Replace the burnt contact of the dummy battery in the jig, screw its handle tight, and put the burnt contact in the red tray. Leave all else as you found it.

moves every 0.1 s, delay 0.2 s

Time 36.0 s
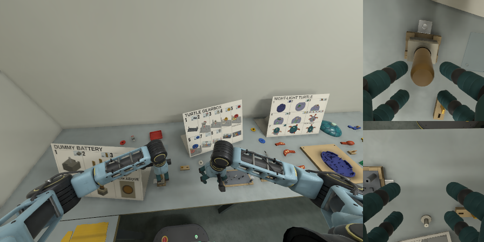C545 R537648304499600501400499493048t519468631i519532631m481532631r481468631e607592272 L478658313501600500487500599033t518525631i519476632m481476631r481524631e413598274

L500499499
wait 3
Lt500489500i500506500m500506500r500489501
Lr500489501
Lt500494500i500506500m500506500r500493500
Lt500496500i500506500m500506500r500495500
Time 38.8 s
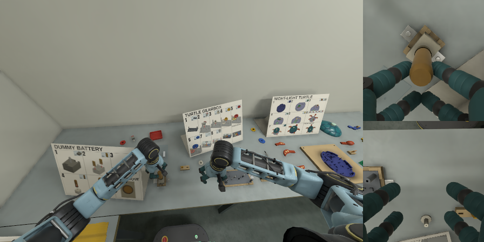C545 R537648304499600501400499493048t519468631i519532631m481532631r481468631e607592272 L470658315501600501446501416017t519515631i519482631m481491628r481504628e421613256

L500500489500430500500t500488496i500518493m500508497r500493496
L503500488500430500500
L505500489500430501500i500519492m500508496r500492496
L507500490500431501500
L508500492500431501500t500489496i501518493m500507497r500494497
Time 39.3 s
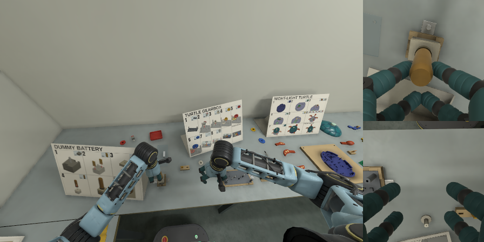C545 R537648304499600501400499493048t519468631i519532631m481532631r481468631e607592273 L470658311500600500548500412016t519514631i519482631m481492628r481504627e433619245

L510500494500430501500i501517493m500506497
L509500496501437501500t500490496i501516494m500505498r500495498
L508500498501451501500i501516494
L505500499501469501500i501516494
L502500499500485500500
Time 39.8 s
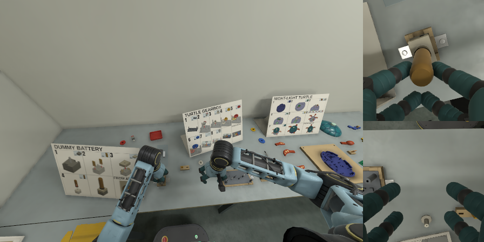C545 R537648304499600501400499493048t519468631i519532631m481532631r481468631e606592273 L473658309500600500600500491016t518514631i519482631m481492628r481504628e450620237

hold
L499500499500499500500
hold
hold
L499500499500501500500t500495499i500508498m500503499r500497499
L498500500500504500500t500501500i500501500m500501500r500500499
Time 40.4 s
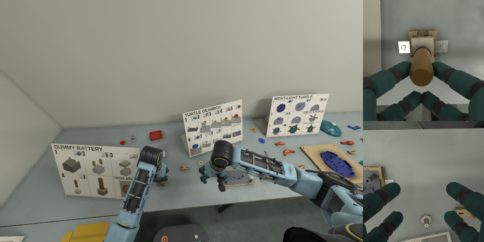C545 R537648304499600501400499493048t519468631i519532631m481532631r481468631e606592273 L474658308499600500600501504016t518514631i519482631m481491628r481504628e453620236

L497500500500513500500t500502500i500498500m500498500r500502500
L495500500500524500500t500504500i500496500m500496500r500504500
L492500501500541499500t500508500i500491500m500490501r500514502e470501511
L490499503500556499500t500509500i500491500m500489502r500516503e461500516
L490499504500566500500t500506500i500497500m500490502r500514503e457497520
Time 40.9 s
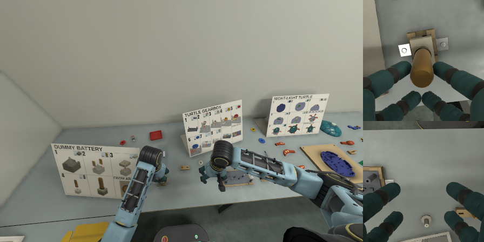C545 R537648304499600501400499493048t519468631i519532631m481532631r481468631e606592273 L473658309499600500598501478025t518519631i519478632m481488629r481508628e448620238

L491499506500569500500t500502500i500501500m500493502r500509502e458494522
L493499507499570500500m500495501r500505501
L494499508499570500500r500503500
L497499509499570500500
L499499510500570499500
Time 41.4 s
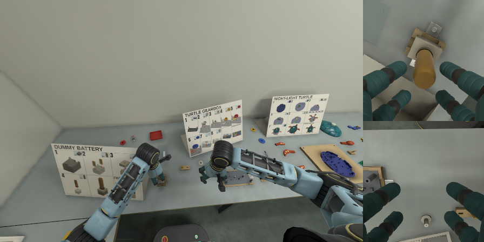C545 R537648304499600501400499493048t519468631i519532631m481532631r481468631e607592272 L470658312498600501531501405033t518525631i519475632m481477631r481523631e431618247

L501499509499570499500r500501500
L503500508499570499500
L505499508500569500500
L507499506500569500500
L509499505500569500500
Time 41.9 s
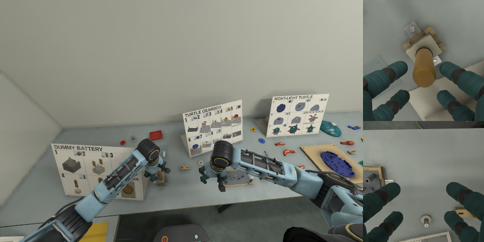C545 R537648304499600501400499493048t519468631i519532631m481532631r481468631e607592272 L471658316499600501432500427033t518525631i519475632m481476631r481524631e420611258

L509499503499570500500
L510499500499570499500
L510499498499570499500
L509500496500569500500
L509500494500569500500
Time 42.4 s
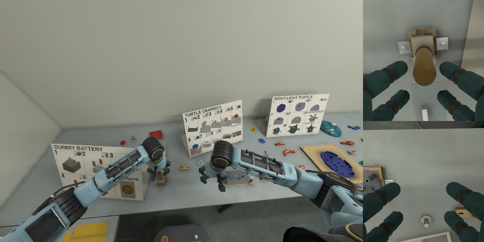C545 R537648304499600501400499493048t519468631i519532631m481532631r481468631e607592272 L475657317500600501403500525033t518525631i519475632m481476631r481524631e416604268

L507499492500570500500
L505499490500568500500
L503499491500556500500
L502499493500540500500
L501499496499523500500
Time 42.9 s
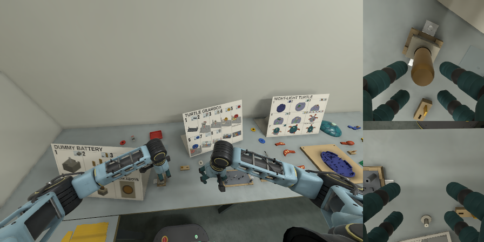C545 R537648304499600501400499493048t519468631i519532631m481532631r481468631e607592272 L478657314500600501471499596033t518525631i519475632m481476631r481524631e413598273

hold
hold
hold
hold
Lt500489500i500506500m500510500r500489500
hold
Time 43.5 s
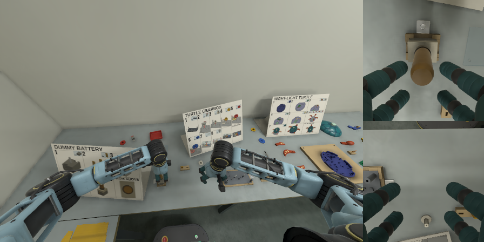C545 R537648304499600501400499493048t519468631i519532631m481532631r481468631e607592272 L478657313500600500491500600033t518525631i519475632m481476631r481524631e413597274

Lt500494500i500506500m500505500r500495500
Lt500496500i500506500m500505500r500496500
Lt500496499i500506498m500504499r500495499
Lt500488495i500515494m500515494r500485494
Lt500483492i500524489m500522489r500477489
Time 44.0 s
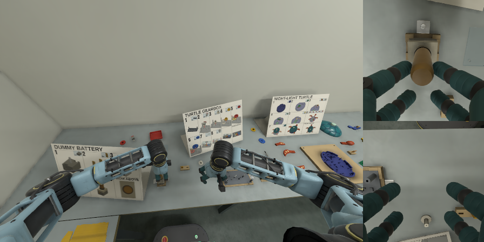C545 R537648304499600501400499493048t519468631i519532631m481532631r481468631e607592272 L478657313500600500490500600019t518516632i519481632m481485631r481515631e413597274

Lt500484493i500523490m500518491r500482491
L499500500501494500500t500487495i500521491m500510495r500490495
L499500502501484500500t500488495i500520492m500508496r500492496
L498500504500469500500t500489495i500519492
L496500506500452500500t500489496i500518493m500507497r500493497
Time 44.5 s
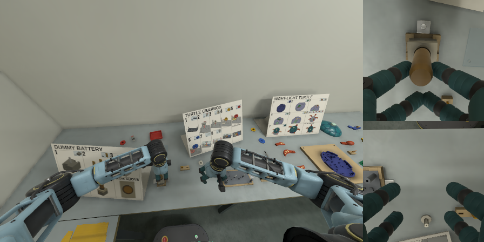C545 R537648304499600501400499493048t519468631i519532631m481532631r481468631e607592272 L478657313501600500483500599016t518514631i519482631m481494627r481505627e413597274

L494500507500440500500
L492499506500434500500
L491500505500433500500m500507497
L490500503500432500500
L490500501501432500500t500490496i500516493m500506497r500494497
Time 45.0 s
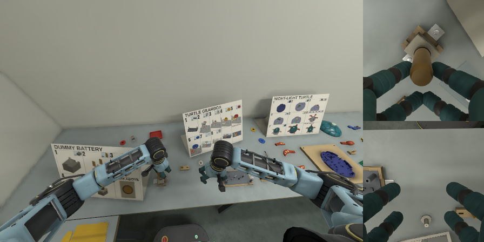C545 R537648304499600501400499493048t519468631i519532631m481532631r481468631e607592272 L476657316501600500414501552016t518514631i519482631m481494628r481506628e415602270

L489499499501432500500
L490499497500432500500m500505497r500495497e509517480
L491500495500432500500i500516494
L492500493500433500500t500489496i500517494m500507497r500493497
L493500491500433501500t500488495i500519492m500508496r500492496
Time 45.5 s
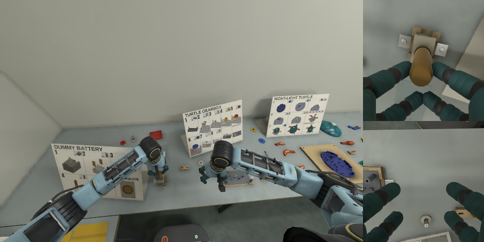C545 R537648304499600501400499493048t519468631i519532631m481532631r481468631e607592272 L472657317501600500412501452016t518514631i519482631m481493627r481506628e418609262

L494500490500433501500i500520492m500509496r500491496
L497499489500432500500
L498500489500439500500
L500499491500452500500
L500499494500469501500
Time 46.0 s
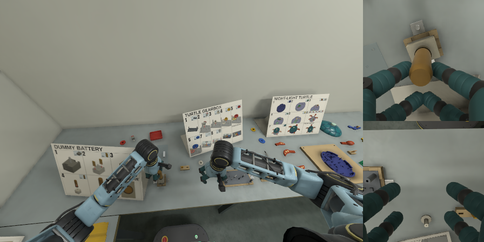C545 R537648304499600501400499493048t519468631i519532631m481532631r481468631e607592272 L469657313500600500494500400016t518514630i519482631m481494627r481505628e425616251

L500497497
L500496498
L500495499501499500500
L500496499
hold
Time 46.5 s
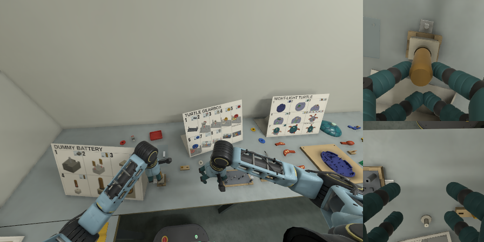C545 R537648304499600501400499493048t519468631i519532631m481532631r481468631e607592272 L469656312500600500522500402016t518514630i519482631m481494627r481505628e428617248

hold
hold
L499492499
R498500499 L499486497500499500500
R490501500 L499484489500497500500
R481503501 L500488480500494500500
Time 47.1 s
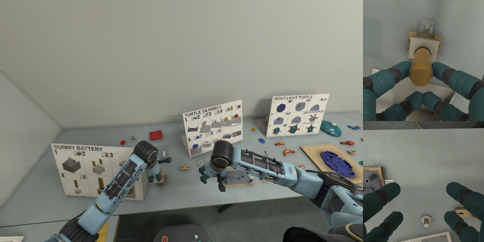C545 R537648304499600501400499493048t519468631i519532631m481532631r481468631e607592272 L469653312500600501522501402016t518514630i519482631m481494627r481505628e428617249

R470505503 L500493470500488500500
R463506504 L500497464500483500500
R458508504 L499499460499479500500
R457508504501499500500 L497499459499477500500
R457508504 L491500460499477500500
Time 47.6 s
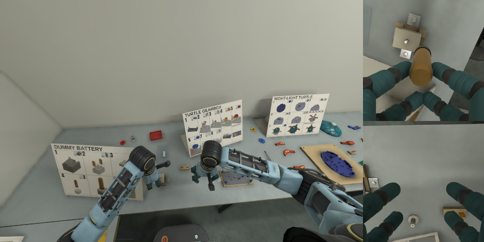C545 R525651306499600501400499493048t519468631i519532631m481532631r481468631e595598278 L469650300500600501540501408016t518514630i519482631m481494627r481505628e428619238

R458507504 L484500462500477500500
R458507504 L477501468500477500500
R458507504 L472501474499477500500
R458507504 L468502480499477501500
R458507504501499501500 L467502484499477501500
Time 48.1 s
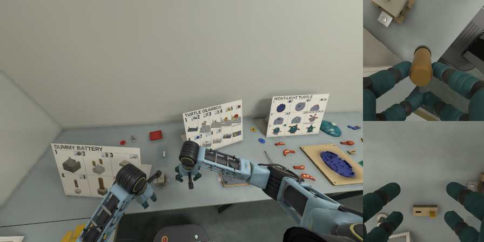C545 R506654308500600501400500492048t519468631i519532631m481532631r481468631e578603284 L462650285500600501570500428016t518514630i519482631m481494627r481505628e426618220

R458507504 L466502488500477501500
R459508504 L466501491500477501500
R459509504 L465501492500477501500
R460512504 L466501492499477501500
R463517503 L466501493500477501500
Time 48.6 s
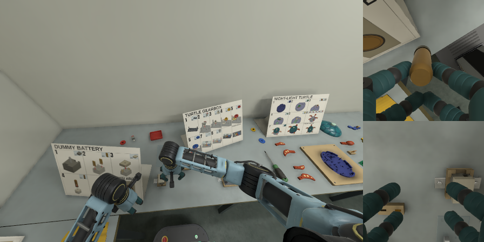C545 R488658311500600501400500491048t519468631i519532631m481532631r481468631e560604287 L447651279500600500590500457016t518514630i519482631m481494627r481505628e425614207

R468522503 L467501493500477501500
R478526502 L470501494500477501500e506497490
R487528501 L473501494500477501500
R495525500 L478500496500477501500
R500520500 L482500496500478500500
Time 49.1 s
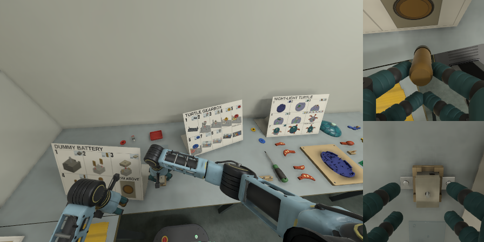C545 R475668312500600501400500491048t519468631i519532631m481532631r481468631e546602285 L432652277500600500600500491016t518514630i519482631m481494627r481505628e428612201

R502512500 L487499497500482500500
L491500498500487501500
R501501499 L496500499500493501500t501489496i499520492m500508496r500492496
Li499520492
L500499499i499520492
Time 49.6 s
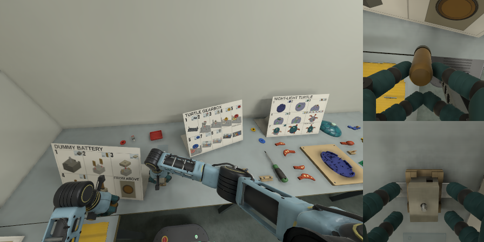C545 R475673312499600502400499491048t519468631i519532631m481532631r481468631e544603284 L426652276500600500599500516016t518514630i519482631m481494627r481505628e433613201

Li499520492
Li499520492
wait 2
L502499500
R502499500
hold
L502499499
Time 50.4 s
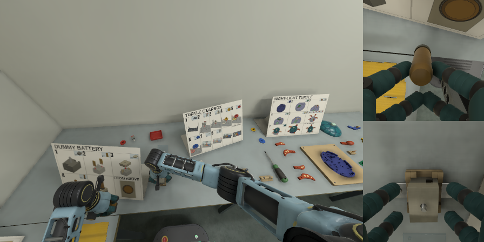C545 R475673312499600502400499491048t519468631i519532631m481532631r481468631e544603284 L426652276500600500599500517016t519514631i519482631m481494627r481505628e433613201

hold
hold
hold
R500499499500499500500t500512500i500488500m500488500r500512500
hold
Rt500508500i500492500m500492500r500508500
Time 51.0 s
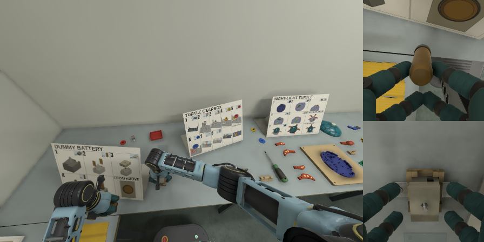C545 R475673312499600502400499491045t519470631i519531631m481531631r481469631e544603284 L426652276500600500599500517016t519514631i519482631m481494627r481505628e433613201

Rt500504499i500493499m500493499r500507499
Rt500507497i500487496m500488496r500512496
Rt500512496i500480493m500481493r500519493
hold
R501498499
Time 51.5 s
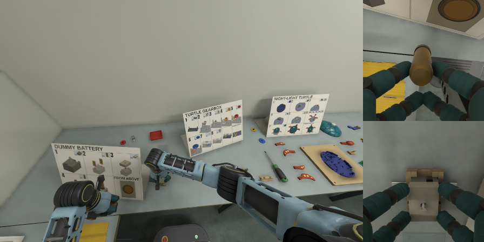C545 R475673312499600502400499490028t519478630i519522631m481522631r481478630e544603284 L426652276500600500599500517016t519514631i519482631m481494627r481505628e433613201

R501492499
R501484499
R504479498
R510478496
R526484491
R542492485
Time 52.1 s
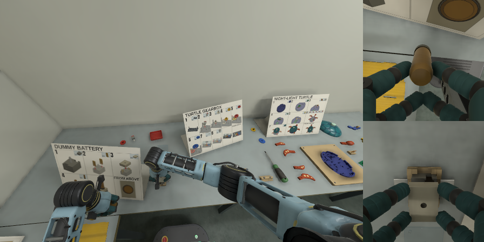C545 R475668312499600502400499490028t519478630i519522631m481522631r481478630e547603285 L426652276500600500599500517016t519514631i519482631m481494627r481505628e433613201

R557500480
R563504478
R561513478
R552523481
R535532487
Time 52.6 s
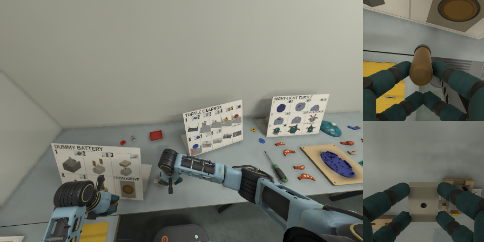C545 R495666305498600502400499490028t519478630i519522631m481522631r481478630e571607281 L426652276500600500599500517016t519514631i519482631m481494627r481505628e433613201

R517535493
R505529498
R501520499
L500500499
hold
